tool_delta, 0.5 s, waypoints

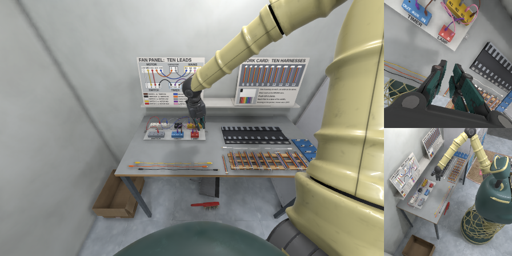R 44 446 558, 19 97 13, 94 -22 27, 18. Base. Head -18 40. Camera 638, 0 64 77, 100 0 0

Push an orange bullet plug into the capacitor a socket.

R443488526475457446522 B500500500
